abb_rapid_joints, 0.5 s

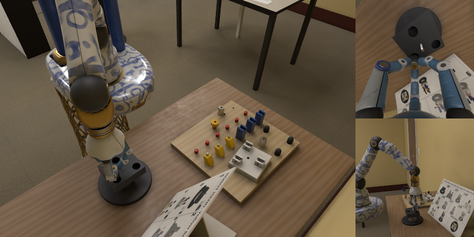R joints 22 26 -4 107 1 47 -53, 459 -194 125, 0 -1 -100, 89 45 -1, 16, tips 0 -17 145, 14 8 145, -13 8 145. Torso joints 571. Base. Camera 873 -322 704, -54 45 -71, 66 75 -2
MoveAbsJ [22.5,25.9,-3.8,106.8,1.4,47.1,-53.4], vmax, fine, tool0;
g_MoveTo 16.1;
Set_thumb [0.0,-16.5,144.5];
Set_index [13.8,7.9,144.9];
Set_middle [-13.4,8.2,144.7];
Set_torso [571.0];
Set_base [0.0,0.0,0.0];

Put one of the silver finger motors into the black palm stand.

MoveAbsJ [23.4,27.1,-3.3,107.3,2.5,45.1,-54.6], vmax, fine, tool0;
g_MoveTo 1.4;
Set_thumb [0.0,-3.8,137.8];
Set_index [-2.2,-1.1,135.4];
Set_middle [4.4,-2.0,133.7];
Set_base [0.0,-0.1,0.0];
